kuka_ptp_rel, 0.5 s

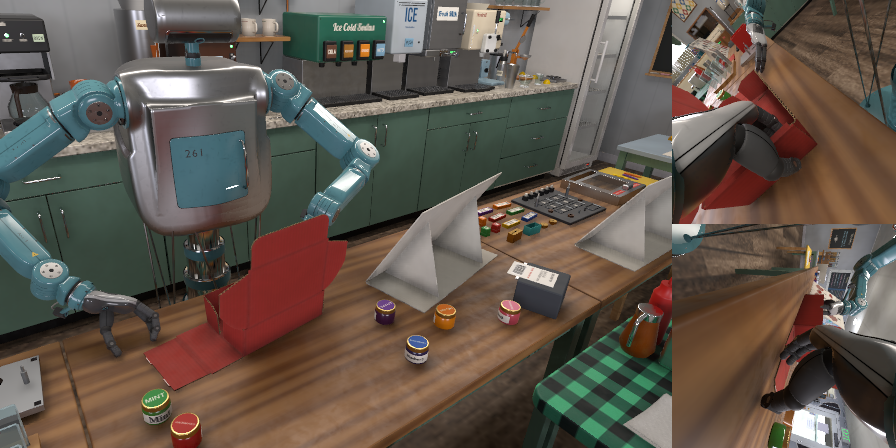R joints -5 63 -32 101 -39 20 16, 392 -288 17, 76 11 -64, -10 99 5, 61, tips 15 9 125, 21 84 125, 5 84 125. L joints 48 40 -72 102 -109 55 149, 382 97 32, -4 6 -100, -11 99 6, 26, tips 15 -26 124, 22 -67 125, 4 -66 125. Torso joints 340. Base. Camera 1282 -382 706, -74 51 -44, 55 83 4

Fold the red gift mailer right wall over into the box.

R: GRIP(61.1)
L: PTP_REL {A1 -0.43, A2 -1.03, A3 -0.69, A4 -0.44, A5 -3.74, A6 -0.30, A7 2.08}
L: GRIP(69.6)
L: SET_thumb({thumb_x 0.3, thumb_y 19.9, thumb_z 0.0})
L: SET_index({index_x -0.5, index_y -19.8, index_z 0.1})
L: SET_middle({middle_x -0.1, middle_y -19.6, middle_z -0.1})
